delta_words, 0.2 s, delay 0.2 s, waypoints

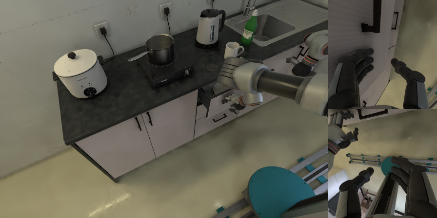R 590 716 650, -34 93 -16, 83 37 41, 40, tips 0 -30 145, 23 28 147, 0 28 147, -23 29 147. L 332 880 677, -23 85 48, 37 53 -76, 40, tips 0 30 145, 23 -28 146, 0 -29 147, -23 -28 147. Base. Camera 1605, -7 79 61, 100 9 0

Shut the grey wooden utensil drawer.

R right 0 tipaway 0 close 1t500499500i500500500m500500500r500499500 L left 18 down 2 away 36 tipaway 0 open 3t500500500i500498501m500497500r500499500
